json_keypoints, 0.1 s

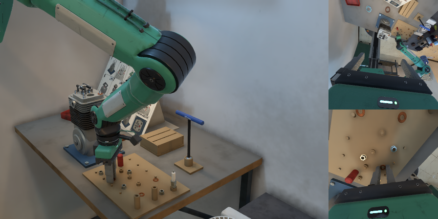R 293 -292 12, 0 0 -100, -90 -44 0, 17. L 603 -61 558, -55 -7 -83, -1 -100 9, 110. Base. Camera -347 -987 610, 74 56 -38, 60 -80 -1
{"right": {"points": [293.2, -292.2, 132.4, 309.5, -283.8, 12.4, 276.5, -300.0, 12.4]}, "left": {"points": [669.3, -52.5, 658.1, 602.4, -125.4, 564.1, 603.8, 4.1, 552.6]}, "base": [0.0, 0.0, 0.000]}

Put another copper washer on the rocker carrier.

{"right": {"points": [294.3, -293.3, 152.6, 308.9, -285.6, 32.6, 279.3, -300.0, 32.6]}, "left": {"points": [669.7, -52.4, 658.2, 602.8, -125.3, 564.2, 604.2, 4.1, 552.6]}, "base": [0.1, 0.1, 0.000]}
